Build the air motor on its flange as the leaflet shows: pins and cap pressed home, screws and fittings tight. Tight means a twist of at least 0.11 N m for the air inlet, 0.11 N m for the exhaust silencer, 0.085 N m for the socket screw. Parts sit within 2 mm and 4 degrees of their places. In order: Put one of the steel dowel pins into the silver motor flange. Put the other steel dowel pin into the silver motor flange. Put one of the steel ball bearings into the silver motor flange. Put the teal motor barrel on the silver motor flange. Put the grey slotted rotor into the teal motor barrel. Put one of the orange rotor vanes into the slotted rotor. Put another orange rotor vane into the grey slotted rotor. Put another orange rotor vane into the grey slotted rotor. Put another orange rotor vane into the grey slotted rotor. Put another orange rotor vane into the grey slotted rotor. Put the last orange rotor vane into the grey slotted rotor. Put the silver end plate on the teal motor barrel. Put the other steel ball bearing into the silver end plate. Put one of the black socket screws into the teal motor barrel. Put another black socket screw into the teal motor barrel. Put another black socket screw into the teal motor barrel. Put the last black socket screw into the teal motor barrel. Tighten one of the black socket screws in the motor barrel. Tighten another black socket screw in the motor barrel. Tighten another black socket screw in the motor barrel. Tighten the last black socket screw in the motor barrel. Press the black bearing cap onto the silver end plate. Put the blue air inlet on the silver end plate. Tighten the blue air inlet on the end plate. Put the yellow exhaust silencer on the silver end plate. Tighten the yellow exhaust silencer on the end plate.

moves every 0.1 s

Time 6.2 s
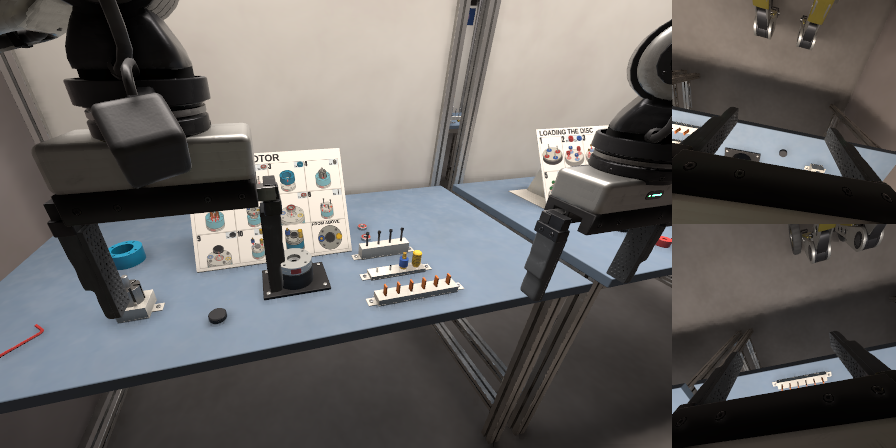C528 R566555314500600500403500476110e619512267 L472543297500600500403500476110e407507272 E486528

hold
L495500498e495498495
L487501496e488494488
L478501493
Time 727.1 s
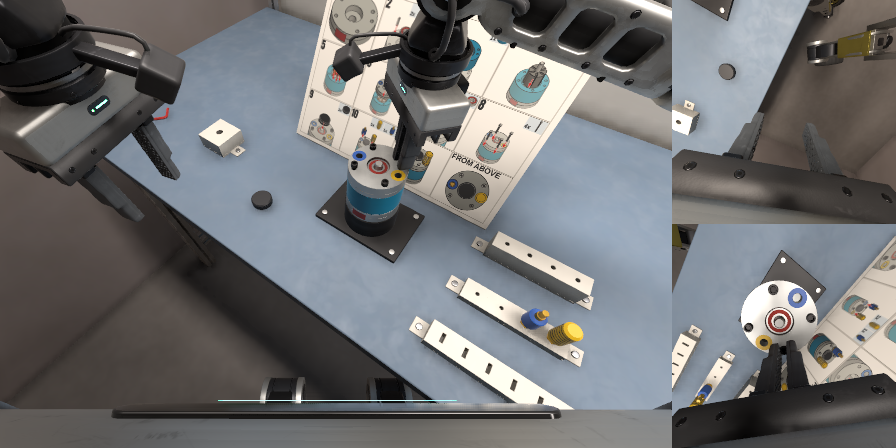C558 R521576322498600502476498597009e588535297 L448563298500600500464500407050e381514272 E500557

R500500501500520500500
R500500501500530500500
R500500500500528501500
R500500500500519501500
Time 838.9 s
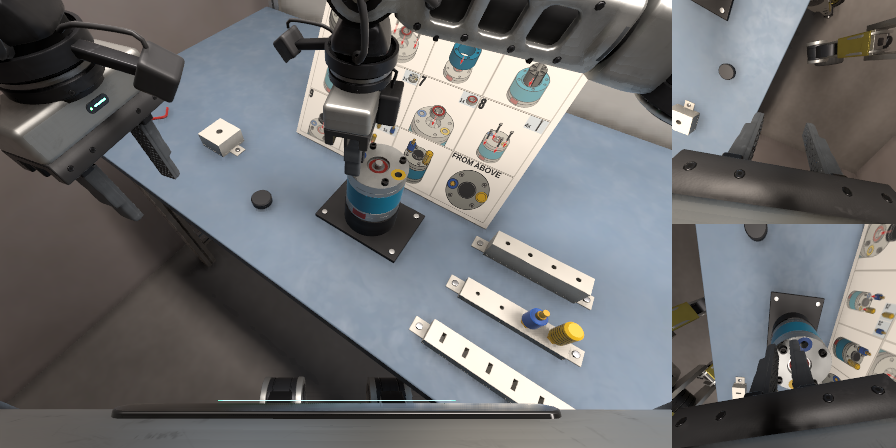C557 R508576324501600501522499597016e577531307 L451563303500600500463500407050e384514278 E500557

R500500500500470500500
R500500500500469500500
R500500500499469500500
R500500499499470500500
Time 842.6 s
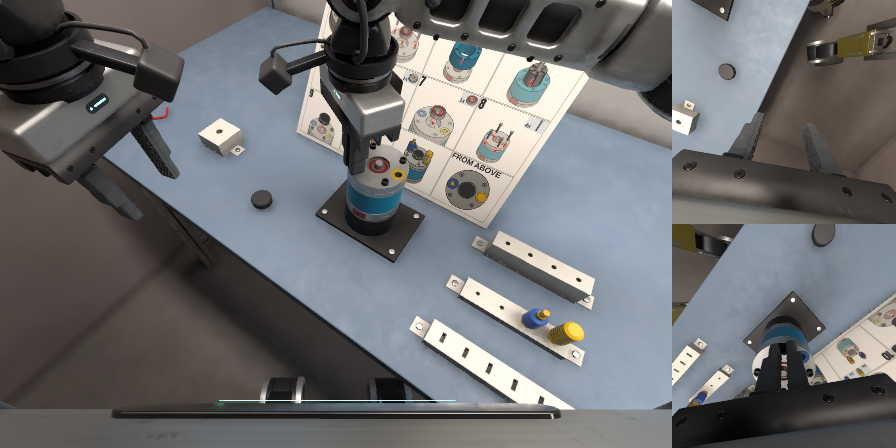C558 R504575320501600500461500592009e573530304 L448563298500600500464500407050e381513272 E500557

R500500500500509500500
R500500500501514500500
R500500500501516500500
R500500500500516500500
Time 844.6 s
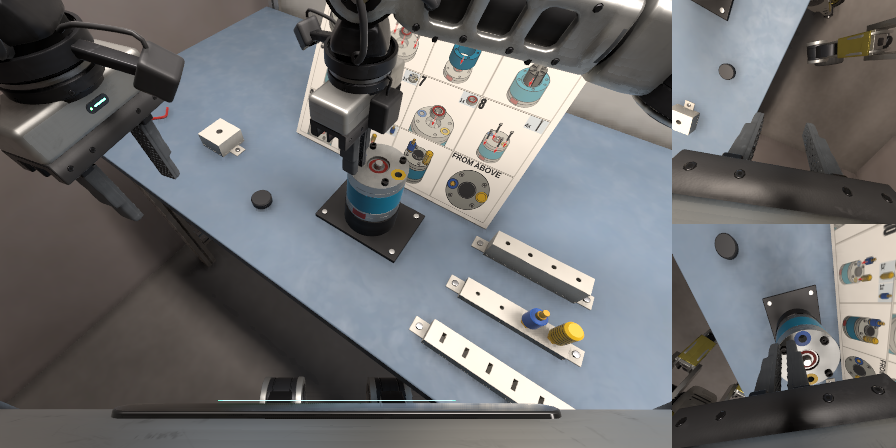C558 R504575320501600501559499580009e573531304 L448563298500600500464500407050e381513272 E500557

hold
R500500500500508500500
R500500500500523500500
R500500500501533500500
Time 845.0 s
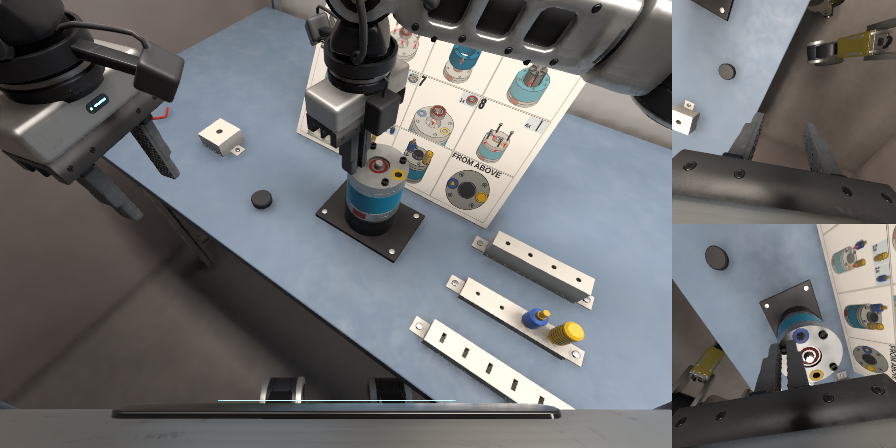C558 R504575320501600501576499565009e573531304 L448563298500600500464500407050e381513272 E500557

R500500500501536500500
R500500500500537501500
R500500500500537501500
R500500500501537500500
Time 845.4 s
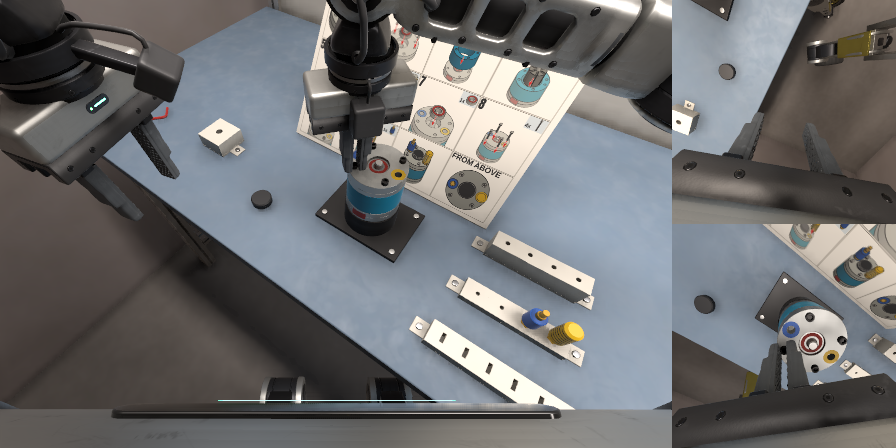C557 R508576324501600501599499513009e577532307 L451563303500600500463500407050e384514278 E500557

R500500500501537500500
R500500500500536500500
R500500500500536500500
R500500500501537500500
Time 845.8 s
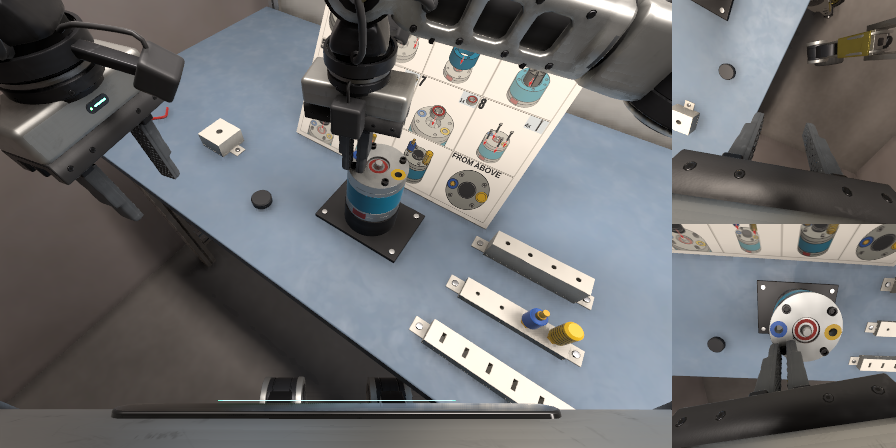C558 R504575320502600501592499460009e573533304 L448563298500600500464500407050e381513272 E500557

R500500500501537501500
R500500500500537501500
R500500500500537500500
R500500500501536500500
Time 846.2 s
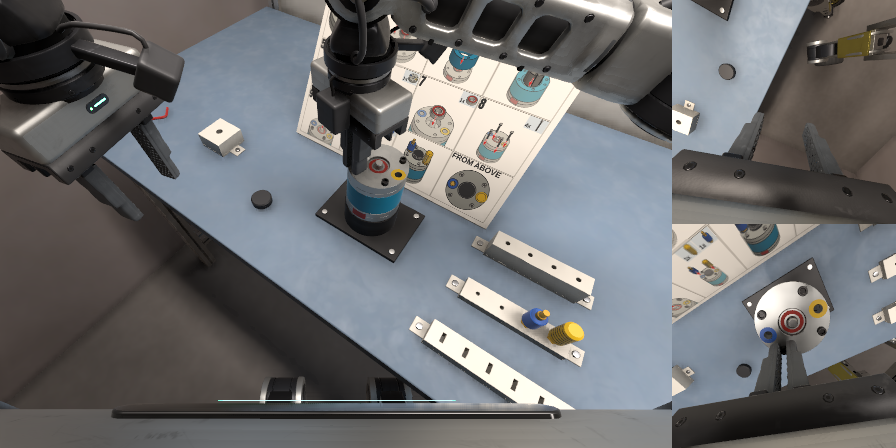C557 R508576324502600501555500417009e576534307 L451563303500600500463500407050e384514278 E500557

R500500500501528500500
R500500500500513500500
R500500500500503500497
hold
hold
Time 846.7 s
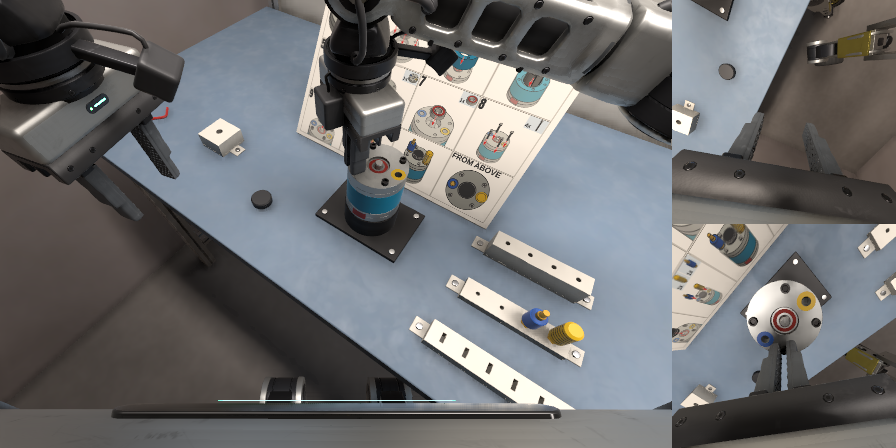C558 R504575320502600501540500408009e573534304 L448563298500600500464500407050e381513272 E500557

hold
hold
R500500500500500500507
hold
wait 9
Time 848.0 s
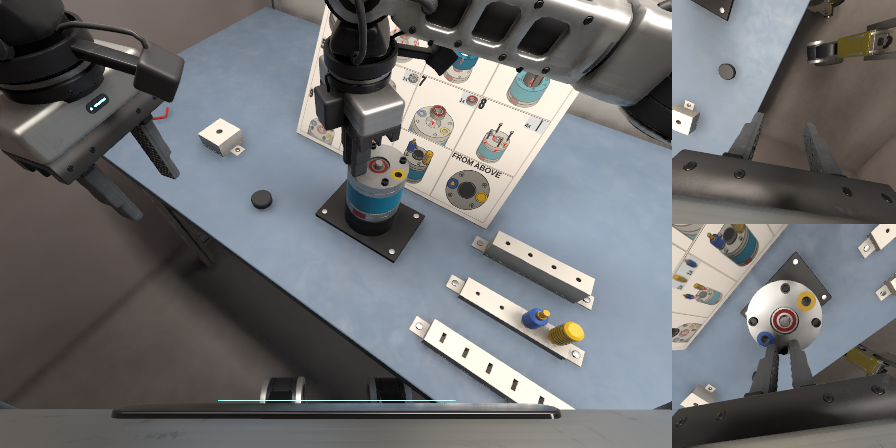C558 R504575320502600501540500408016e573534304 L448563298500600500464500407050e381513272 E500557

R500500500500493500500
R500500500500481500500
R500500500500472500500
R500500500499470500500
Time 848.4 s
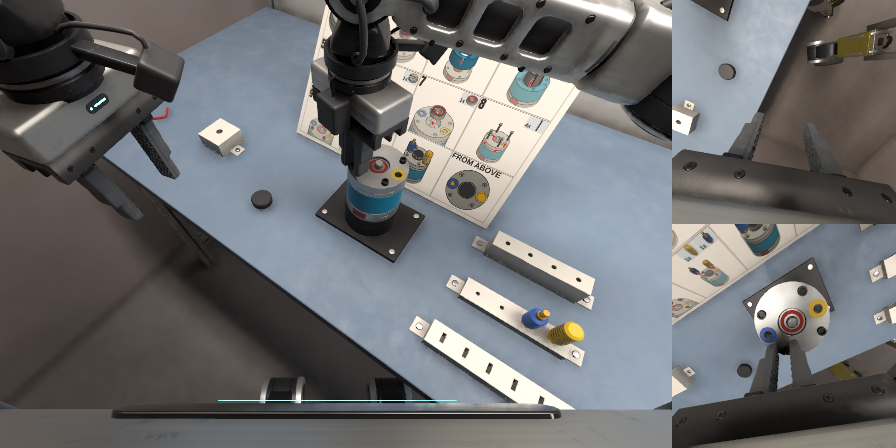C558 R504575320501600501566500425016e573534304 L448563298500600500464500407050e381513272 E500557

R500500500499470499500
R500500500500470500500
R499500500500469500500
R500500500500469500500
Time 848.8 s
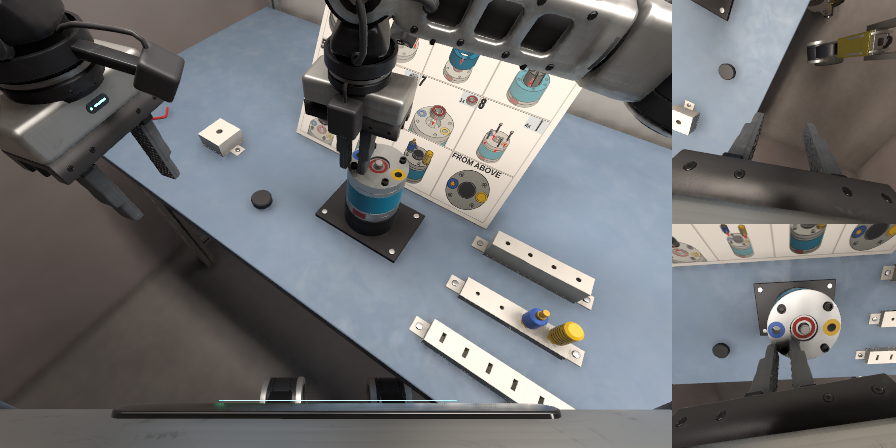C557 R508576324501600502592499461016e576533307 L452563303500600500463500407050e384514278 E500557

R499500500500470500500
R500500500500470500500
R500500500499469499500
R500500500499470499500
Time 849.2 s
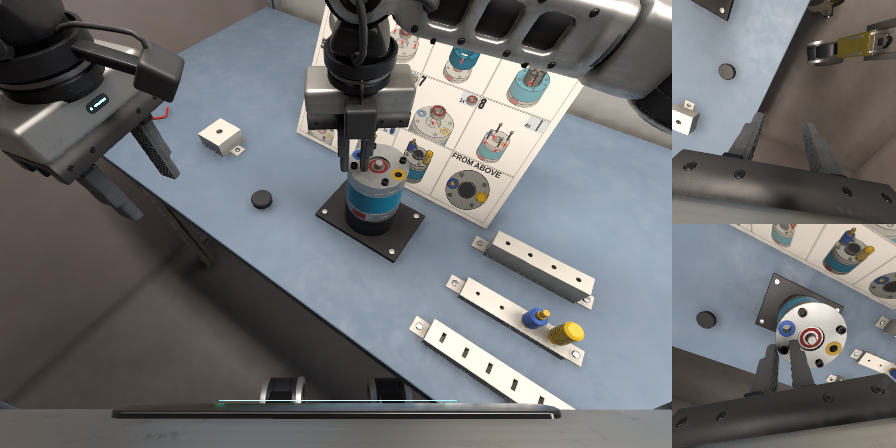C557 R508576324501600501600499507016e576533307 L451563303500600500463500407050e384514278 E500557

R500500500500470500500
R501500500500469500500
R501500500500469500500
R500500500500470500500
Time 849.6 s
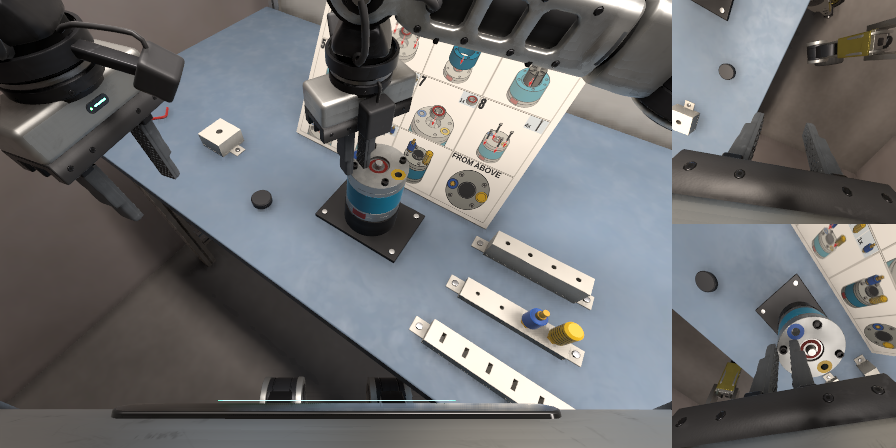C557 R508576324501600502586499551016e577532307 L451563303500600500463500407050e384514278 E500557

R499500500499470500500
R499500500499470500500
R500500500500470500500
R500500500500469499500
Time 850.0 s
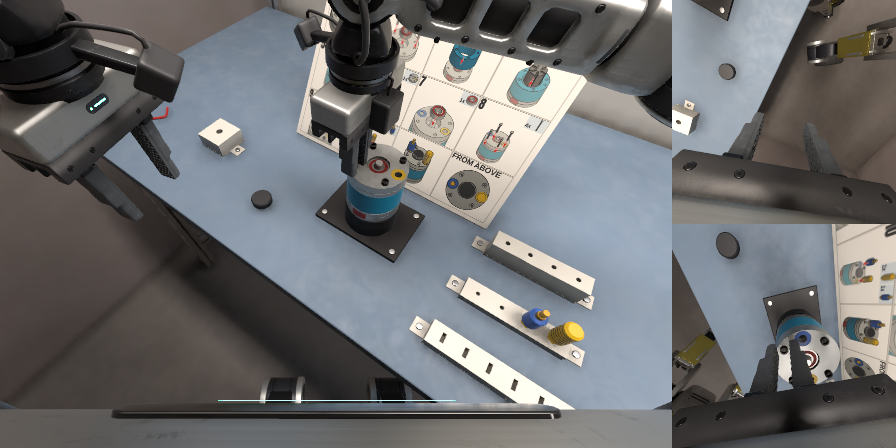C558 R504575320500600501553499585016e574531304 L448563298500600500464500407050e381513272 E500557

R500500500500469499500
R500500500499470500500
R500500500499470500500
R500500500500470500500
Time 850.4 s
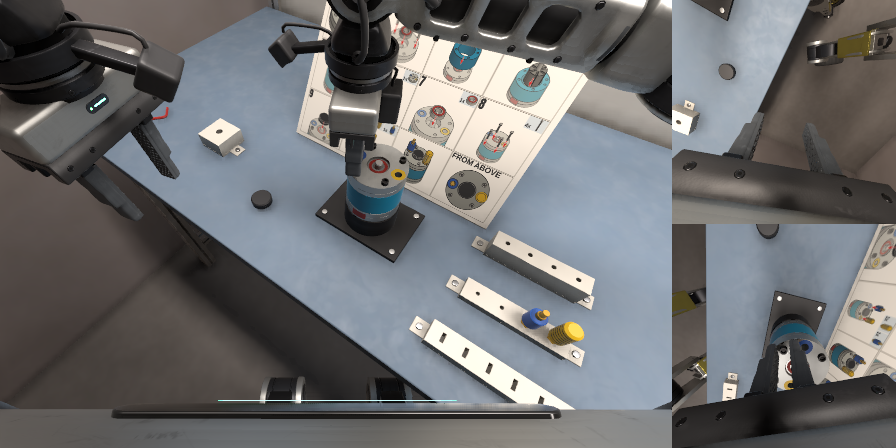C557 R508576324501600501511499599016e577531307 L451563303500600500463500407050e384514278 E500557

R500500500500469500500
R501500500500469500500
R500500500499470500500
R500500500499477500500
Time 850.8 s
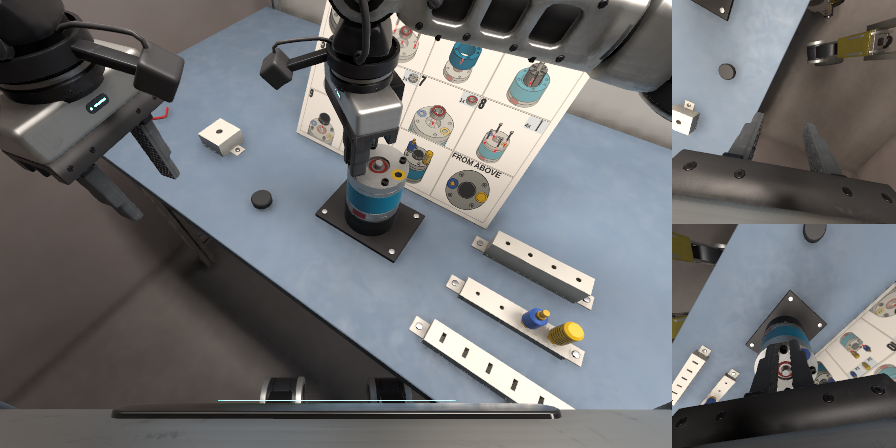C557 R508576324500600500466500594016e577531307 L451563303500600500463500407050e384514278 E500557

R500500500500489500500
hold
hold
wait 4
R499500499500500500494
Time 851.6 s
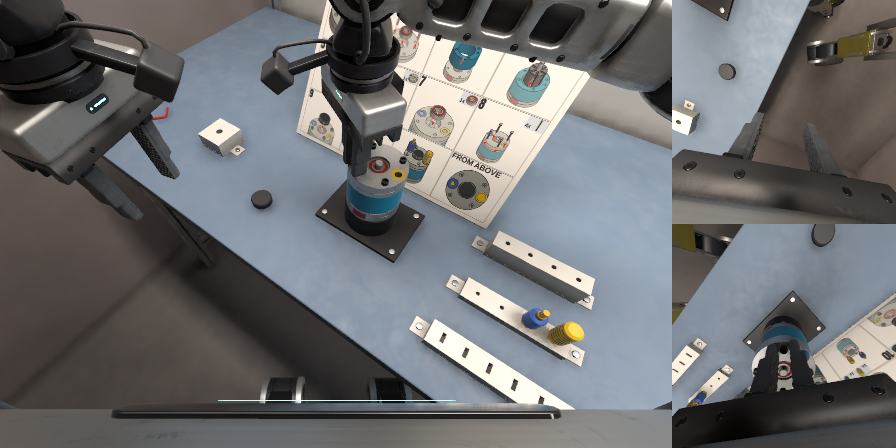C558 R504575320500600500460500592016e574530304 L448563298500600500464500407050e381513272 E500557

hold
R500500500500500500496
hold
hold
R500500500500500500497
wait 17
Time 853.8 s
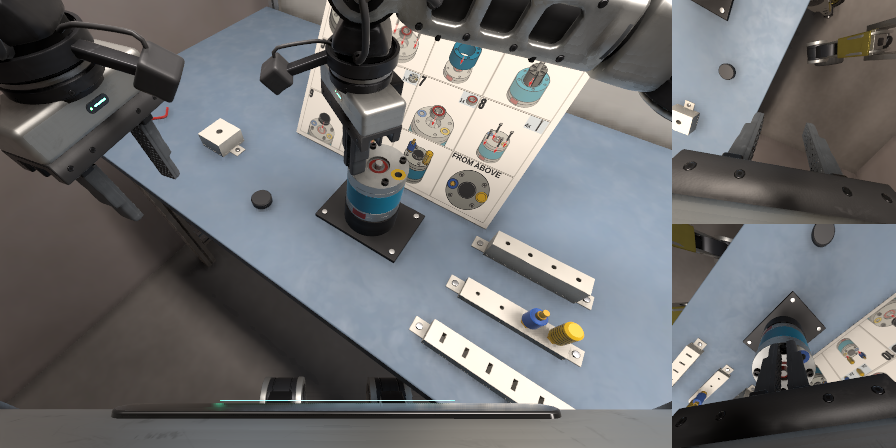C558 R504575320500600501460500592009e574530304 L448563298500600500464500407050e381513272 E500557

R500500500500509500500
R500500500500525500500
R500500500500535500500
R500500500501539500500
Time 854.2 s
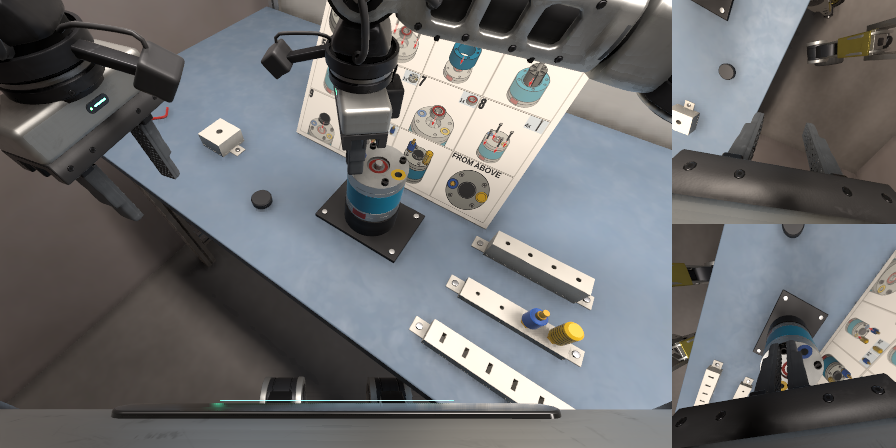C558 R504575320500600501498499600009e574530304 L448563298500600500464500407050e381513272 E500557

R500500500501539500500
R500500500500539500500
R500500500500540501500
R500500500501540501500
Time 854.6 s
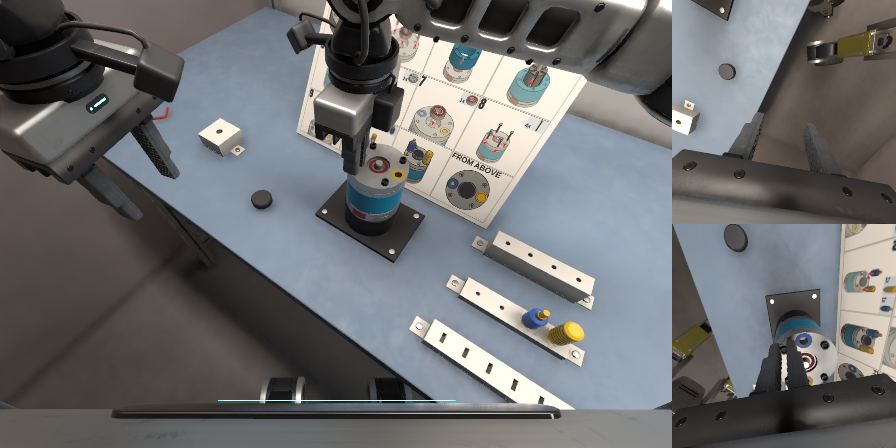C558 R504575320500600501555499583009e574531304 L448563298500600500464500407050e381513272 E500557

R500500500501539500500
R500500500500539500500
R500500500500539500500
R500500500501539500500
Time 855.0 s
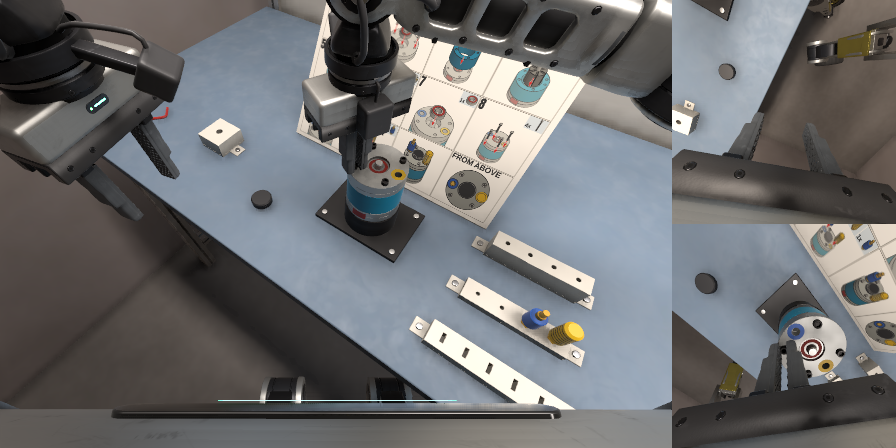C558 R504575320501600501592499538009e573531304 L448563298500600500464500407050e381513272 E500557

R500500500501539500500
R500500500501539500500
R500500500500539500500
R500500500500540501500
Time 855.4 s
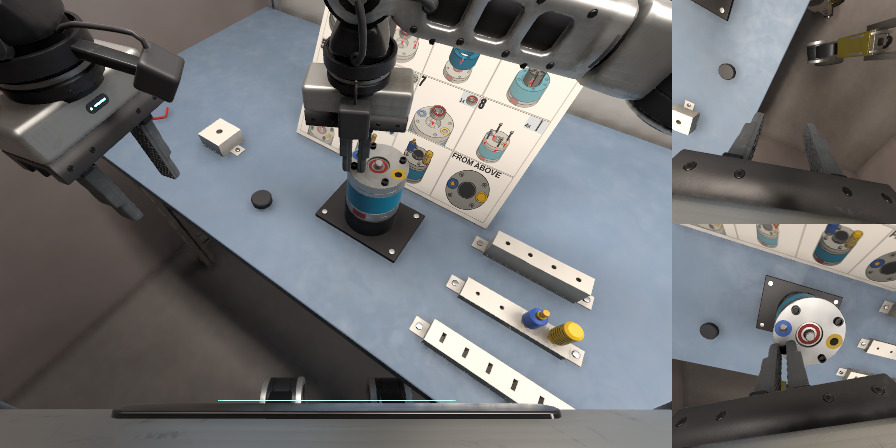C557 R508576324502600501598499478009e576533307 L451563303500600500463500407050e384514278 E500557

R500500500501540501500
R500500500501539500500
R500500500500539500500
R500500500500539500500
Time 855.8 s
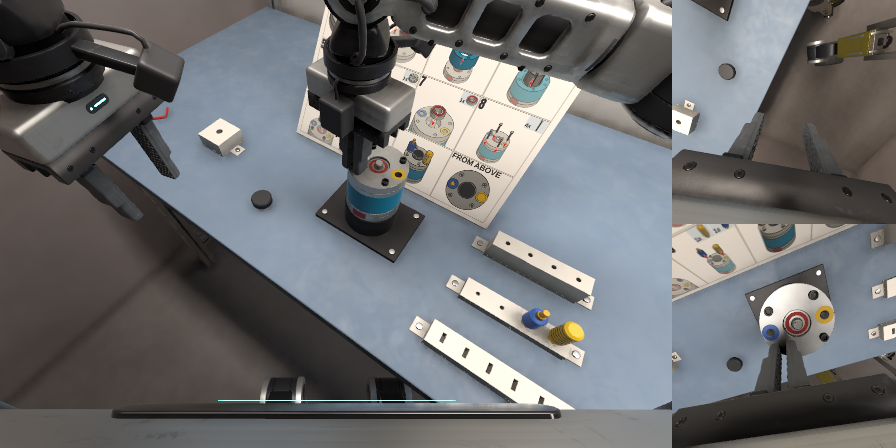C558 R504575320502600501569500428009e573533304 L448563298500600500464500407050e381513272 E500557

R500500500501539500500
R500500500501530500500
R500500500500515500500
hold
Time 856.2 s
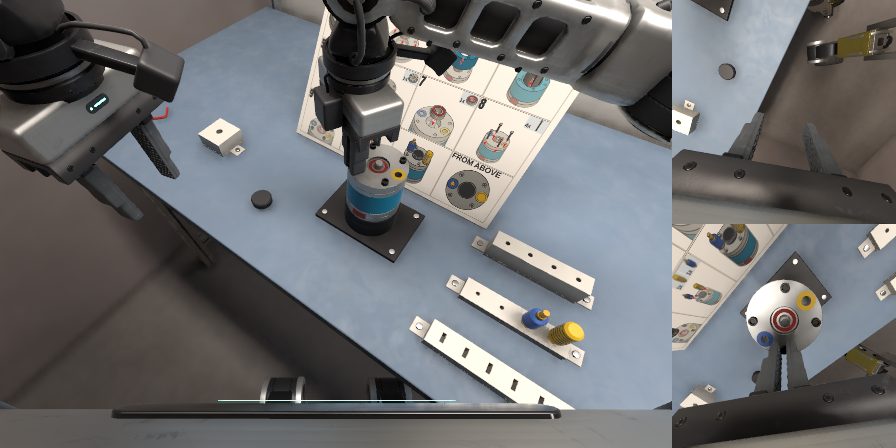C558 R504575320502600501539500408009e572534304 L448563298500600500464500407050e381513272 E500557

hold
R500500500500500500507
hold
hold
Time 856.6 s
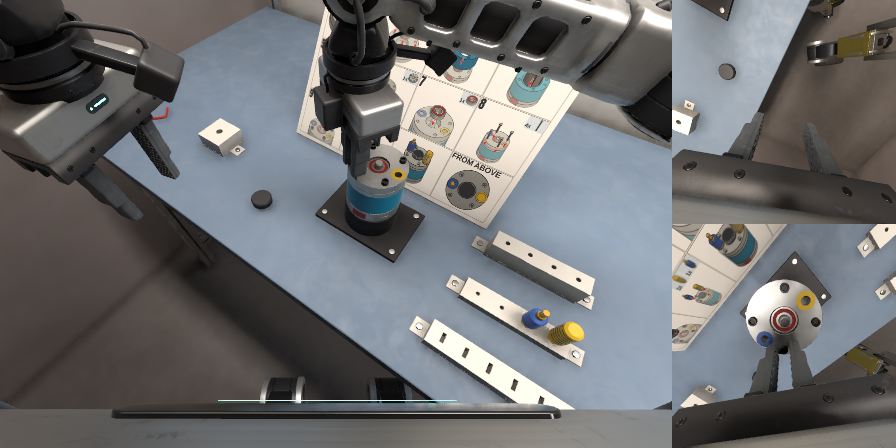C558 R504575320502600501539500408016e572534304 L448563298500600500464500407050e381513272 E500557

hold
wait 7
R500500500500493500500
R500500500500481500500
R500500500500472500500
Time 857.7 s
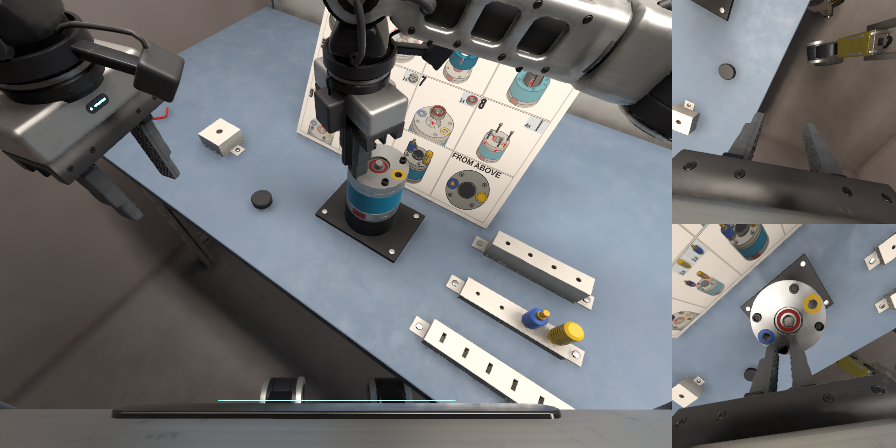C558 R504575320502600501556500417016e572534304 L448563298500600500464500407050e381513272 E500557

R500500500500470500500
R500500500499470499500
R500500500499469499500
R500500500500469500500
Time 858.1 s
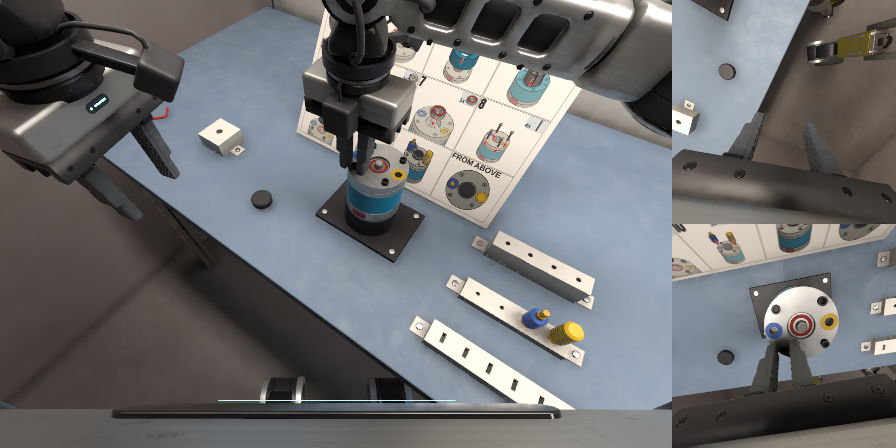C558 R504575320502600501587499452016e572533304 L448563298500600500464500407050e381513272 E500557

R500500500500470500500
R500500500499470500500
R500500500499470500500
R501500501500470500500
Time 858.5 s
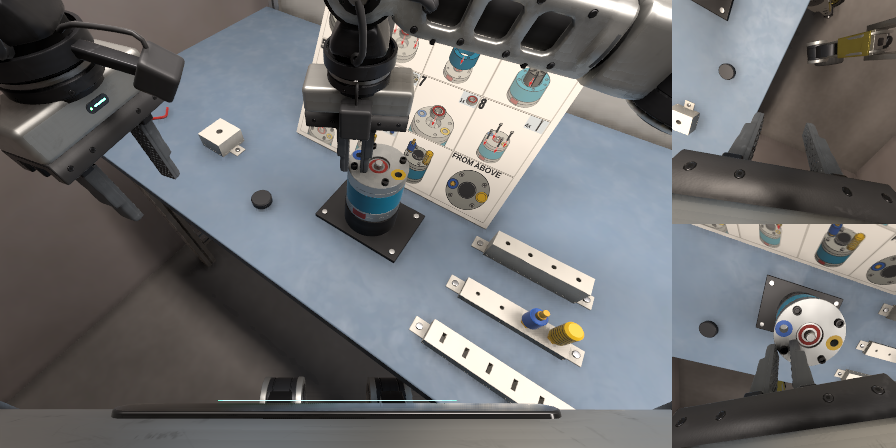C558 R504575320502600501600499495016e573532304 L448563298500600500464500407050e381513272 E500557

R500500500500469500500
R500500500500469500500
R500500500500470500500
R500500500500470500500
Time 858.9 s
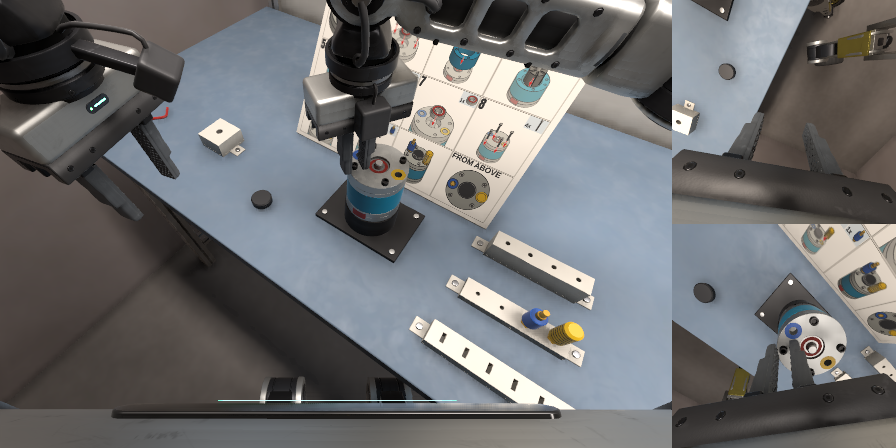C558 R504575320501600502591498541016e574531304 L448563298500600500464500407050e381513272 E500557

R500500500499470499500
R500500500499470499500
R499500500500469500500
R500500500500469500500
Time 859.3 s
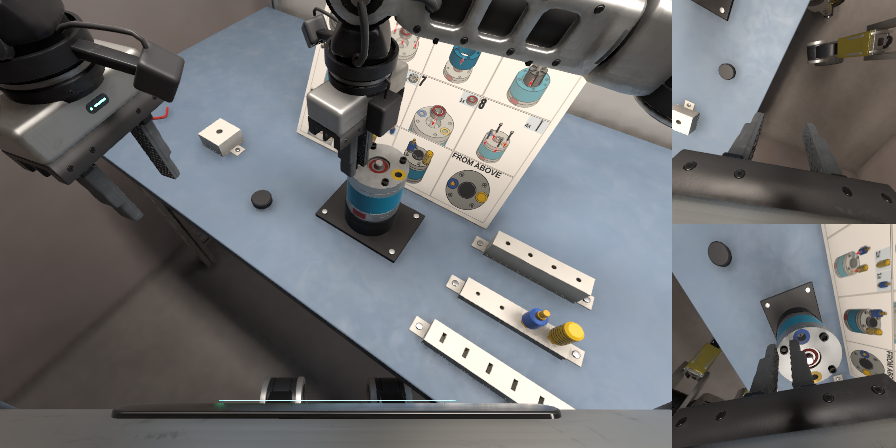C558 R504575320501600502563498578016e574531304 L448563298500600500464500407050e381513272 E500557

R500500500500470500500
R500500500499470500500
R500500500499469500500
R500500500500470500500
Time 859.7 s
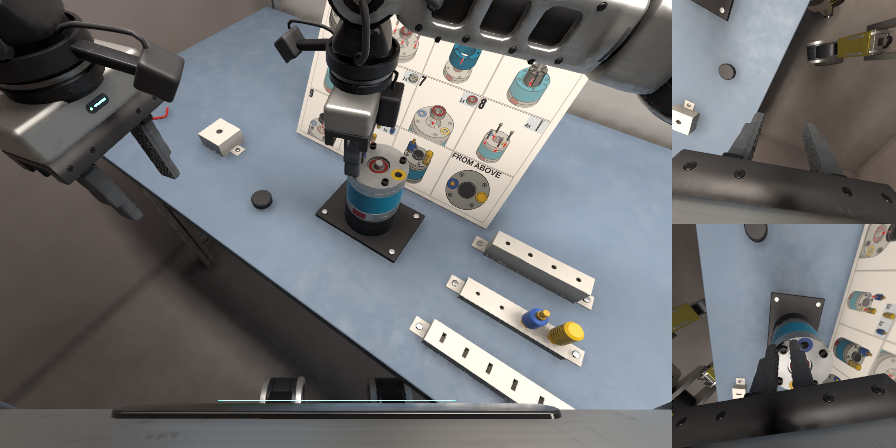C558 R504575320500600501521499598016e574530304 L448563298500600500464500407050e381513272 E500557

R500500500500470500500
R500500500500469499500
R500500500500469499500
R499500500499470500500
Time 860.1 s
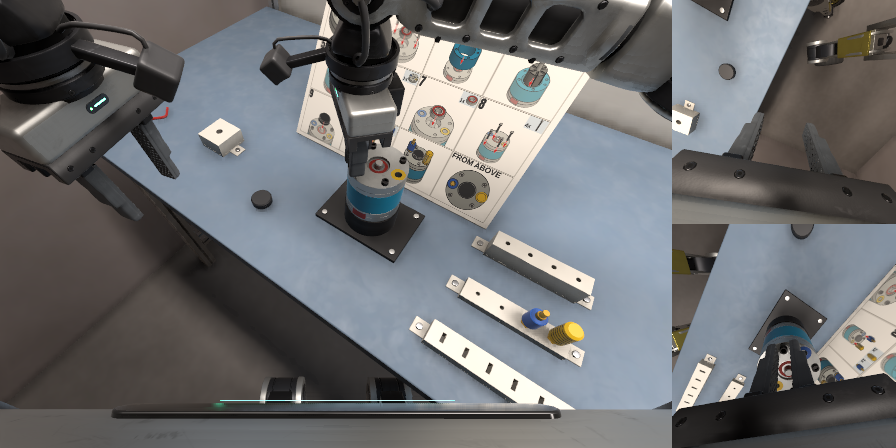C558 R504575320500600501475499597016e574530304 L448563298500600500464500407050e381513272 E500557

R500500500499477500500
R500500500500489500500
R500500499
hold
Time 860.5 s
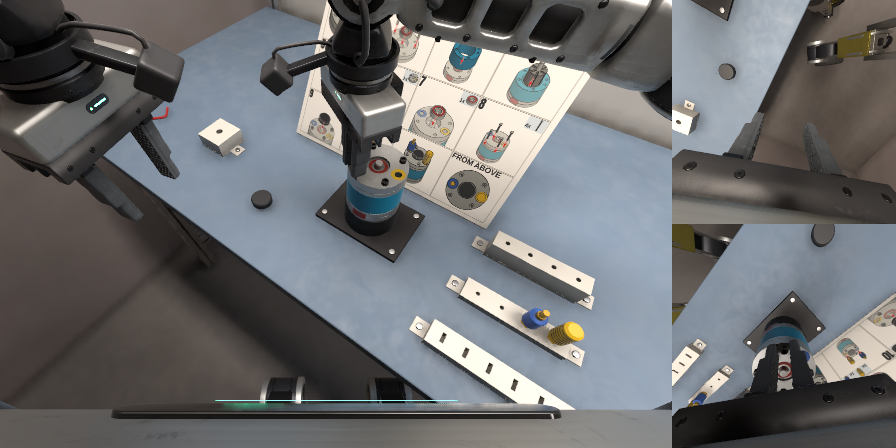C558 R504575320500600501460499592016e574530304 L448563298500600500464500407050e381513272 E500557

hold
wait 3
R500500500500500500494
hold
R500500500500500500497
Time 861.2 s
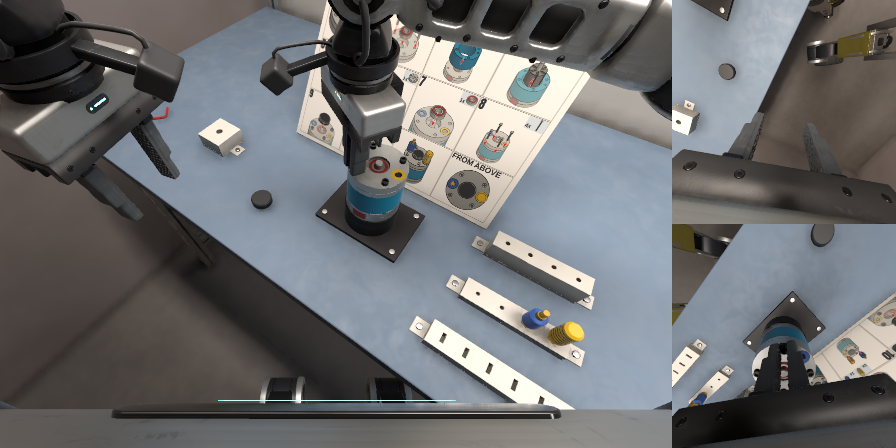C558 R504575320500600501461499592010e574530304 L448563298500600500464500407050e381513272 E500557

hold
R500500500500500500497
R500500500500500500497
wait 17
R500500500500509500500
R500500500500525500500
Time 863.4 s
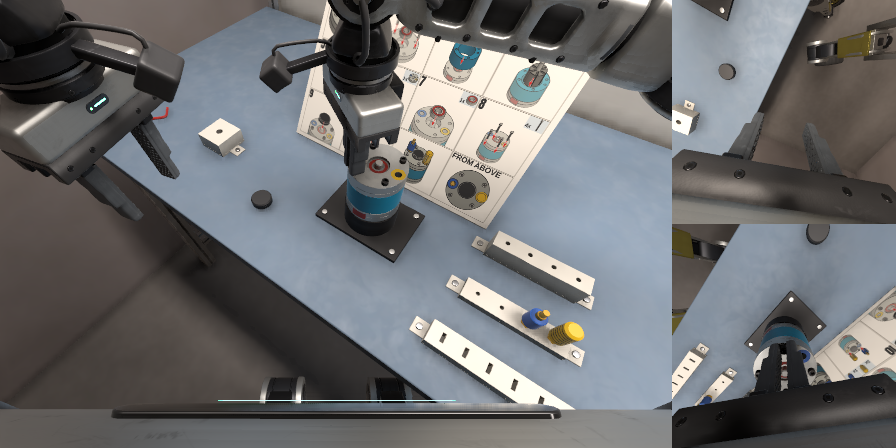C558 R504575320500600501471499596009e574530304 L448563298500600500464500407050e381513272 E500557

R500500500500535500500
R500500500501539500500
R500500500501539500500
R500500500501539501500
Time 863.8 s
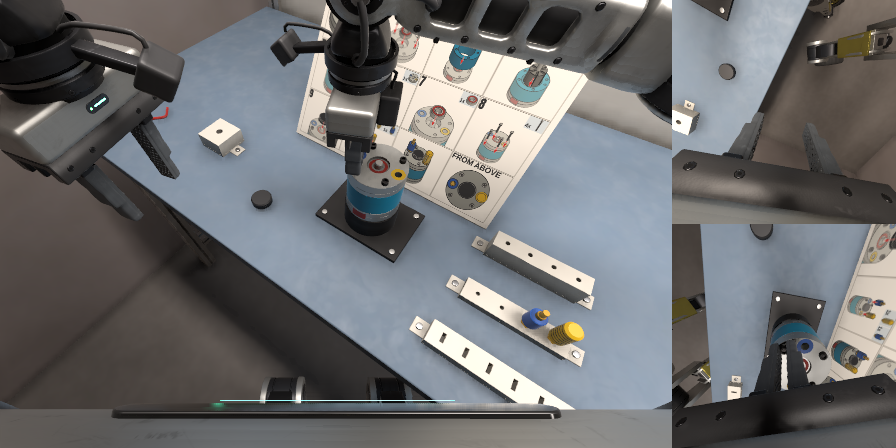C558 R504576320501600501528498596009e574530304 L448563298500600500464500407050e381513272 E500557

R500500500501540501500
R500500500500540500500
R500500500500539500500
R500500500501539500500
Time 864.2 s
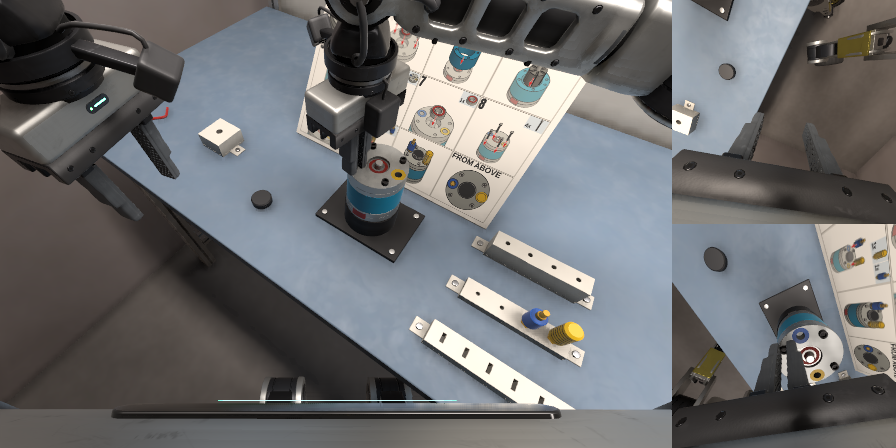C558 R504576320501600502578498563009e573531304 L448563298500600500464500407050e381513272 E500557

R500500500501539501500
R500500500501539501500
R500500500500539500500
R500500500500539500500
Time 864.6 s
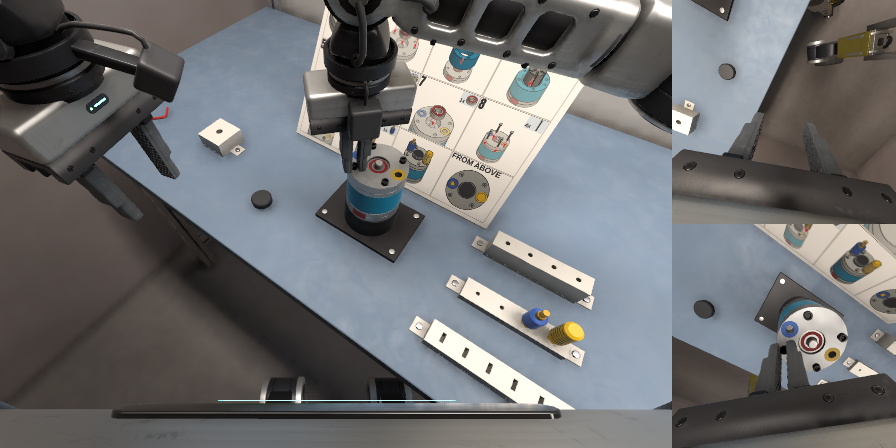C557 R508576324502600501600498507009e576532307 L451563303500600500463500407050e384514278 E500557

R500500500501540500500
R500500500501540500500
R500500500500539501500
R500500500500539501500
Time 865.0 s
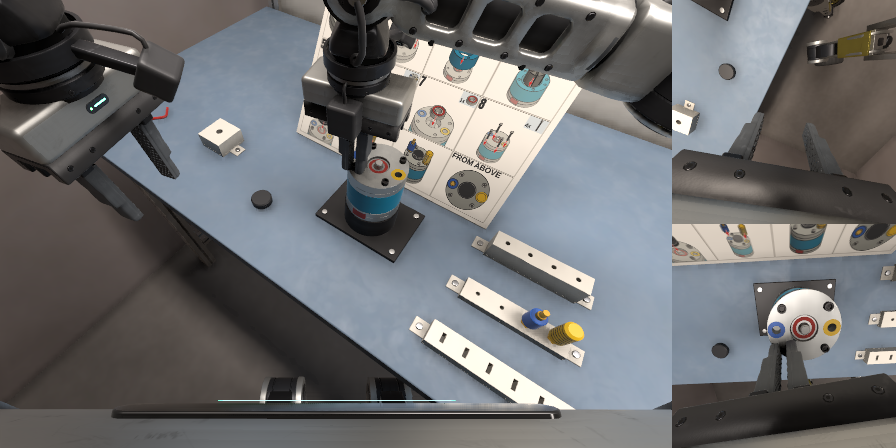C558 R504576320502600501587499451009e573533304 L448563298500600500464500407050e381513272 E500557

R500500500501539500500
R500500500501539500497
R500500500500539500500
R500500500500530500500
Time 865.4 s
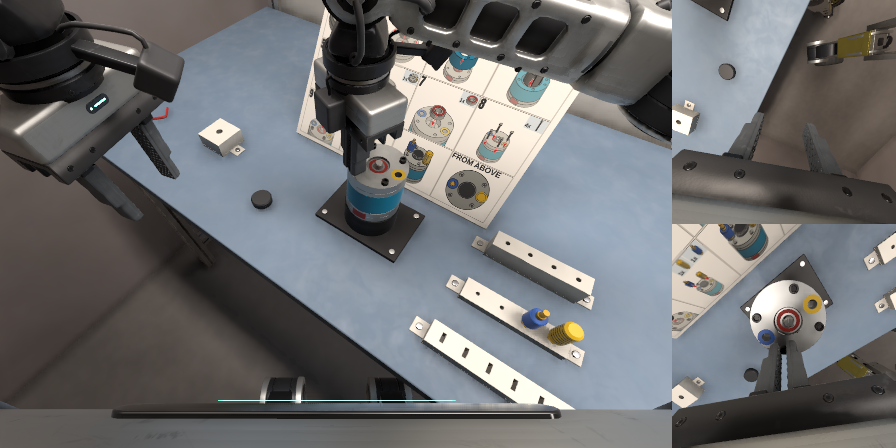C557 R508576324502600501545499411009e576534307 L451563303500600500463500407050e384514278 E500557

R500500500501515500500
hold
hold
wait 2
R500500500500500500507
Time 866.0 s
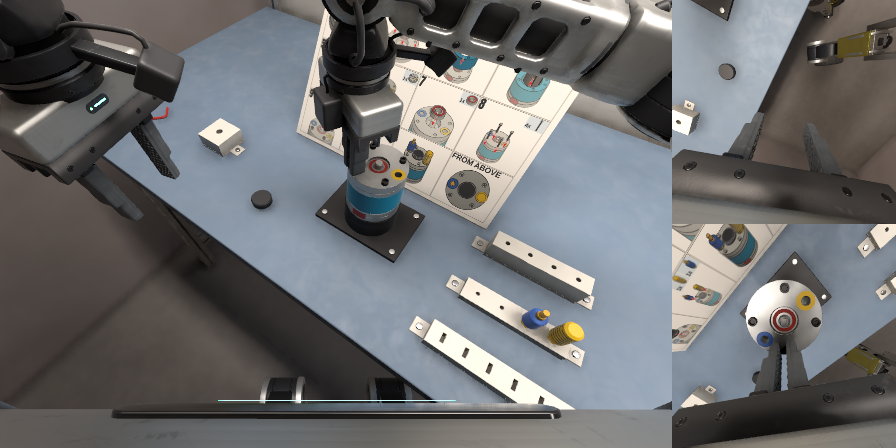C558 R504576320502600501539500408009e572534304 L448563298500600500464500407050e381513272 E500557

hold
hold
hold
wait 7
R500500500500493500500
